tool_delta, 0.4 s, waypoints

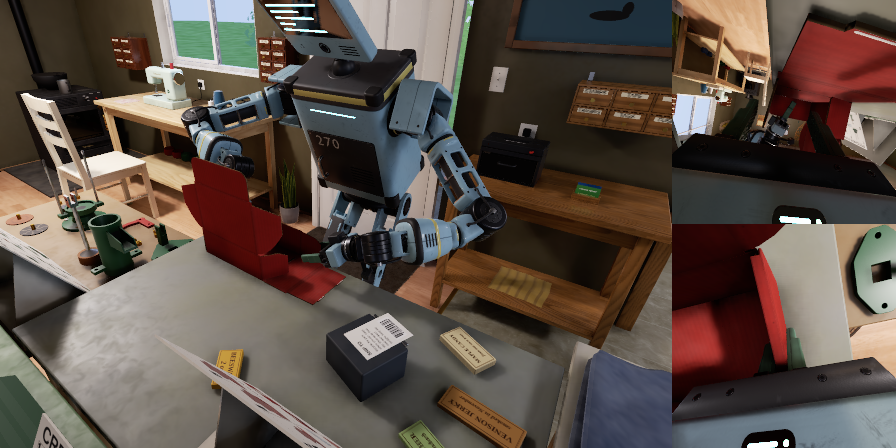R -325 596 1009, -21 94 -28, -81 -1 59, 9. L -47 574 882, -73 42 53, -58 0 -81, 69. Base. Camera 1424, 1 48 88, 100 -2 0

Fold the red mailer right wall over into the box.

R499500504500499500491 L498538506 B500500500
